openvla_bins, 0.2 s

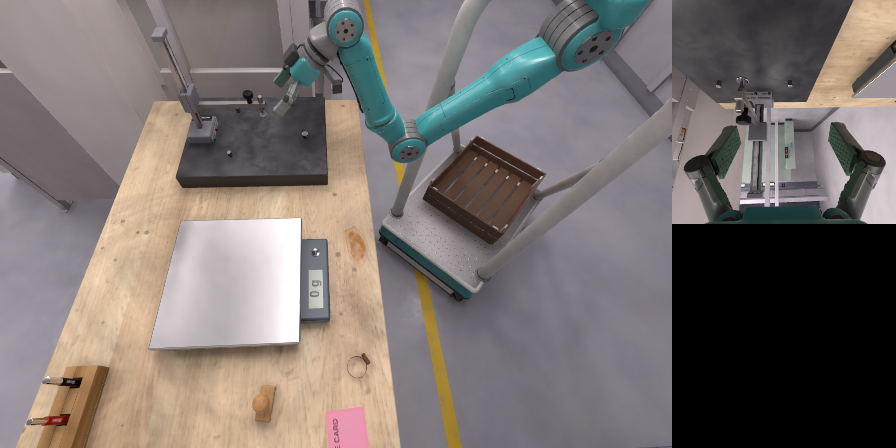R -145 -310 747, -69 43 58, 10 86 -51, 96. Camera 1610, 3 -51 -86

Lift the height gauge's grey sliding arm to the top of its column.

108 95 131 126 135 135 255
